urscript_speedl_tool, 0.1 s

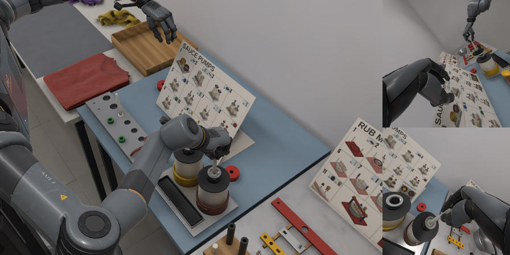R 64 834 661, 8 100 3, 82 -8 57, 0, tips 17 39 123, 25 58 124, 6 51 124, -14 43 56. L -97 764 1135, 28 93 -24, -71 37 60, 34, tips 16 -21 124, 26 -72 125, 6 -72 125, -13 -40 66. Base. Camera 1967, 0 74 68, 100 0 0

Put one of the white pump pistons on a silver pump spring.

speedl(in_tool([0.001, -0.003, 0.050, 0.00, 0.00, 0.00]), a=5) # right
rq_move(255) # right
set_thumb([0.000, 0.000, 0.000]) # right
set_index([0.000, 0.000, 0.000]) # right
set_middle([0.000, 0.000, 0.000]) # right
set_ring([0.000, 0.000, 0.000]) # right
speedl(in_tool([0.000, 0.000, 0.000, 0.00, 0.00, 0.00]), a=5) # left
rq_move(164) # left
set_thumb([0.000, 0.000, 0.000]) # left
set_index([0.000, 0.000, 0.000]) # left
set_middle([0.000, 0.000, 0.000]) # left
set_ring([0.000, 0.000, 0.000]) # left
set_base([0.000, 0.000, 0.00])
